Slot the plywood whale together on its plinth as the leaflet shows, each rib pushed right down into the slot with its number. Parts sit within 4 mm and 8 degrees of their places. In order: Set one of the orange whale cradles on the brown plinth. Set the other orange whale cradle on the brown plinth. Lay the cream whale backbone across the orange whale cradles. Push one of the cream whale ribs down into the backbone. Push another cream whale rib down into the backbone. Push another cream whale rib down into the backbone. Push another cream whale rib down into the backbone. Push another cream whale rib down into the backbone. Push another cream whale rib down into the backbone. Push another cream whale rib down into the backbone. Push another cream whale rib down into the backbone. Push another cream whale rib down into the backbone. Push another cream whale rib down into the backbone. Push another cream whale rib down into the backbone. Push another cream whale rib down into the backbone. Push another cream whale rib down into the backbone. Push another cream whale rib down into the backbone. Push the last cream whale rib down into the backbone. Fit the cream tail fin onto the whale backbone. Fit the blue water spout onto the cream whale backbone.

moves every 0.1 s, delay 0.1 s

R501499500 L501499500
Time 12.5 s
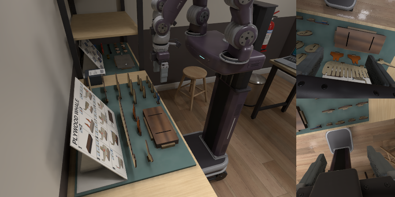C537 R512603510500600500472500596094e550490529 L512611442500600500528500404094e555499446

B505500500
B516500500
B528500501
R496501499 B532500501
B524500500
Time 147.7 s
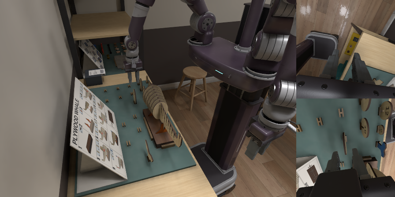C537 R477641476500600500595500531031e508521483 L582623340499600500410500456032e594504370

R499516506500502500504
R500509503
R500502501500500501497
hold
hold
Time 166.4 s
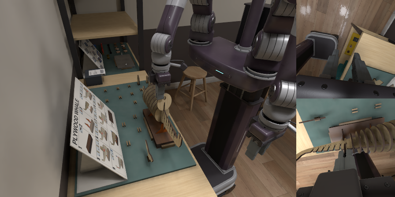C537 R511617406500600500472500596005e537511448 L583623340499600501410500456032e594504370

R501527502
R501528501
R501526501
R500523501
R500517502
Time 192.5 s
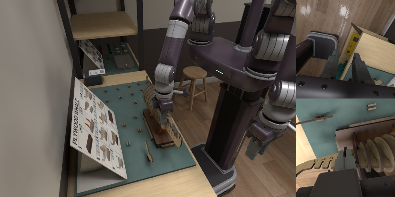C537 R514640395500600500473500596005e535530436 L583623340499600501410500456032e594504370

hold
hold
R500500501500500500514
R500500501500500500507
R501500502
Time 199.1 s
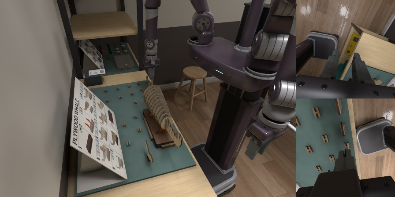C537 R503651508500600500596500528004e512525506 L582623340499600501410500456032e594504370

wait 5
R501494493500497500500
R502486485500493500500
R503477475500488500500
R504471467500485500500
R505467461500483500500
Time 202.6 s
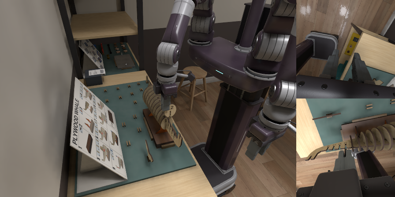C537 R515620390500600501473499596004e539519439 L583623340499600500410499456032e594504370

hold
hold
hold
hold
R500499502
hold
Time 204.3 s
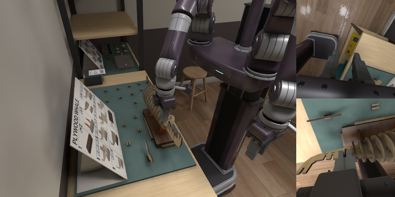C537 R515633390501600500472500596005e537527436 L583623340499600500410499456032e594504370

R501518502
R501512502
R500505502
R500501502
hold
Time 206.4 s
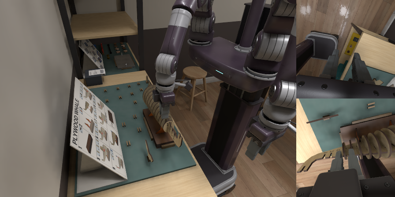C537 R514628393500600499478501598016e538524438 L583623340499600501410500456032e594504370

R495493552501515500500
R495494558501516500500
R494494560500516500505
R494494559501516500500
R492495560501517500500
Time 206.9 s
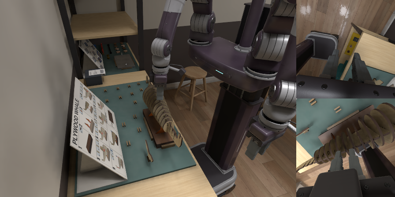C537 R511624421500600498507502600021e536511452 L583623340499600501410500456032e594504370

R491496559501516500500
R490496558501516500500
R490496558501517500500
R491499553501515500500
R494503548501513500504
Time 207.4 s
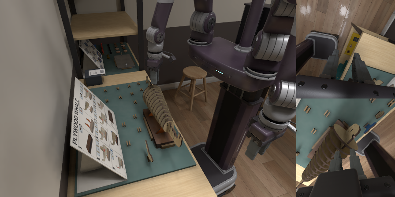C537 R506622451500600498536501593021e533504470 L583623340499600501410500456032e594504370

R494505542501512500500
R495507539502512500500
R494512542502512500500
R493518548501514501500
R492520553501516501500
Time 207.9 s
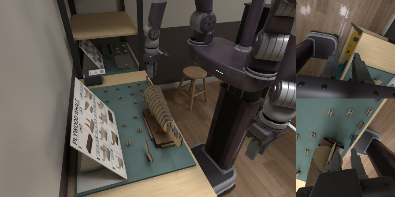C537 R503627473500600499556501583025e528504481 L583623340499600501410500456032e594504370

R493520555501516500504
R493520555501516500503
R493520555501516501500
R494520555501516501500
R494521555501517500500
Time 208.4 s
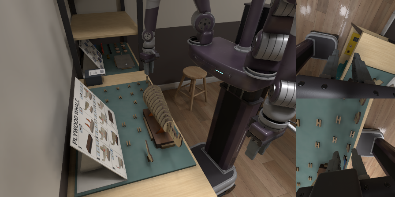C537 R499638501500600499578501562028e518512499 L582623340499600501410500456032e594504370

R495521555501517500503
R496520556501516500500
R495520554502516501504
R494520550502515501500
R495521538501512500500
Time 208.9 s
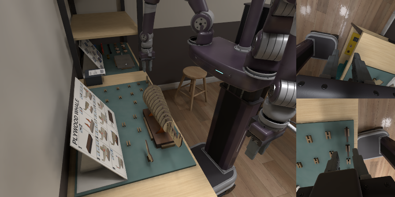C537 R495649529500600499593501536032e513523520 L582623340499600501410500456032e594504370

R497521523501507500500
R498516510
R500508503
hold
hold
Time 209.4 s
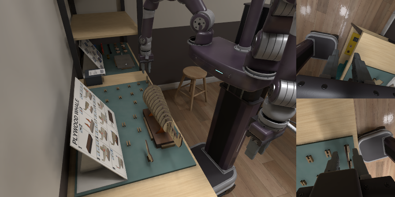C537 R494657538500600499596500528032e511532529 L582623340499600500410500456032e594504370

hold
hold
R500499500
hold
hold
hold
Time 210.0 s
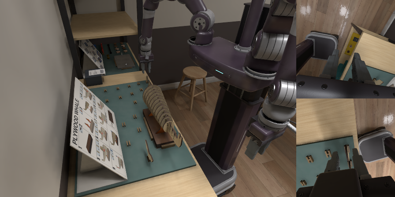C537 R494657538500600500596500528032e511532528 L582623340499600500410500456032e594504370

R502509500500500500494
R502518500500500500490
R502521500
R501517500501501500500
R501509500
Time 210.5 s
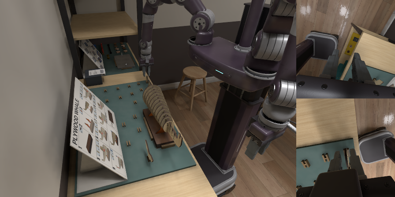C537 R494664538500600500596500528022e509538529 L582623340499600500410500456032e594504370

R501502500
hold
R501499500500500501478
hold
hold
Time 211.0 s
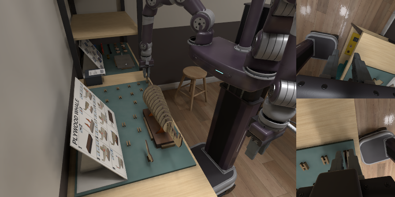C537 R494665538500600500596500527004e509540530 L582623340499600500410500456032e594504370

hold
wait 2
R501495500
R501489500
R502481500
R502475500
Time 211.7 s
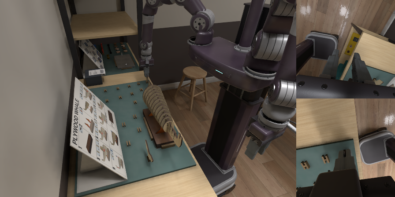C537 R494663538499600500596501527004e509538529 L582623340499600500410500456032e594504370

R502475500
R501480500
R500488500
hold
hold
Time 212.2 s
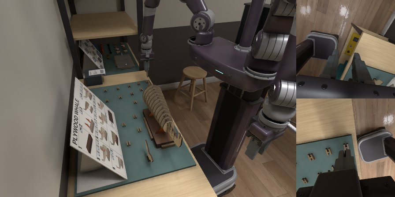C537 R494653537499600500596501527004e513529528 L583623340499600500410500456032e594504370

hold
R502494492500497500500
R503488482500494500500
R505482469500490500500
R506477460499487499500
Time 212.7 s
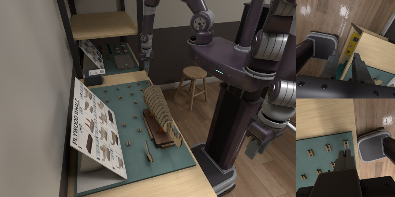C537 R495651534499600501595500531004e513526525 L582623341499600500410500456032e594504370

R508475453499485499500
R509474450499484500500
R510475450499484500500
R510475451499485499500
R509476450499485499500
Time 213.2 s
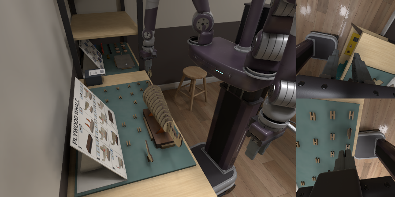C537 R498638510499600501583500555004e517513506 L582623340499600500410500456032e594504370

R509477450499484499500
R508477449498484499500
R507476449498484499500
R508476450499485499500
R508475449499485500500
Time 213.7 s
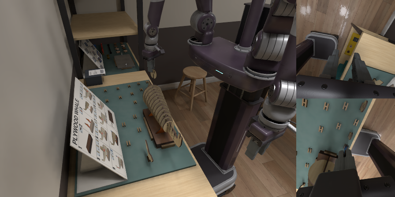C537 R502626483500600501565499576004e527503488 L582623340499600500410500456032e594504370

R508475450498484499500
R507476450498484499500
R507482448499484499500
R508489445499484499500
R509497445498485499500
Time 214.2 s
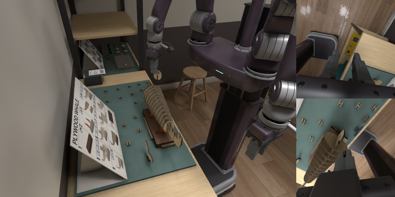C537 R506614456499600501540499592004e537498476 L583623340499600500410500456032e594504370

R509502448498486499500
R508502457499488499500
R507502466499490499500
R507502463498489500500
R507503456498487500500
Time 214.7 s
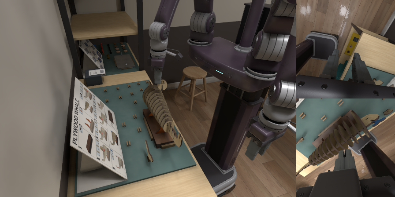C537 R510614431500600501517499598004e538502463 L582623340499600500410500456032e594504370

R508504451499486500500
R509505448499485500500
R510507446499484500500
R510508446499484499500
R509509450499485499500
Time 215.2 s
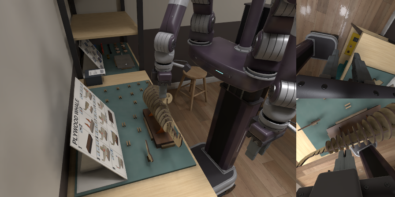C537 R514616405500600501491499600004e540511448 L583623340499600500410500456032e594504370

R507510457498487500500
R505513471498491500500
R503514484
R501509494499499500500
hold
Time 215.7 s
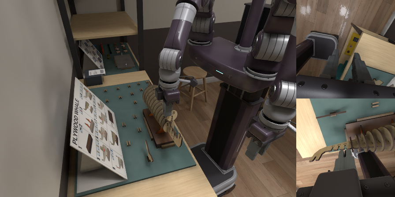C537 R517623386501600500473500596004e540523436 L583623340499600500410499456032e594504370

hold
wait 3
R500499502
hold
hold
R500499502
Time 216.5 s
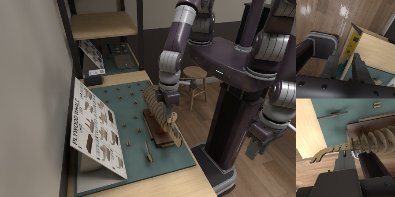C537 R517624385501600500472500596004e540524436 L583623340499600501410500456032e594504370

hold
R500500502500500500509
R500506501
R500512501
R500514501499500500509
R500514501
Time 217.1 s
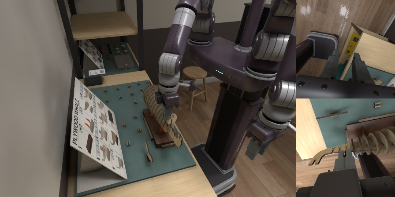C537 R517626385501600501472500596004e539526435 L583623340499600501410500456032e594504370

R500517501
R500520501
R500521500
R501520501
R501516502
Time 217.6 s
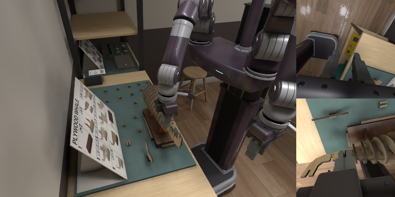C537 R517636385501600500472500596005e538533432 L583623340499600500410499456032e594504370

R501510502
R500505502
hold
hold
hold
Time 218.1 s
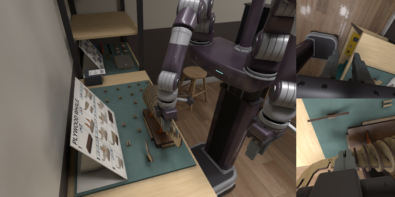C537 R517642385501600500472501596005e538537431 L583623340499600501410500456032e594504370

R501499501500500500514
R501499501500500500507
hold
hold
R500495502
R501488502
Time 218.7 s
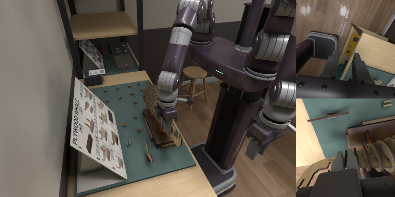C537 R517642385501600500472500596012e538537431 L583623340499600501410500456032e594504370

R501481502
R501476502
R501474505500502500500
R500476511500506500500
R497482523501510500505
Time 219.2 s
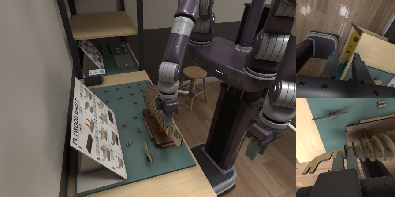C537 R517632386501600499473501596012e539529434 L583623340499600501410500456032e594504370

R495488538501514500500
R494493549500515500504
R494494553500516500500
R494493554501516500506
R493493555501517500500
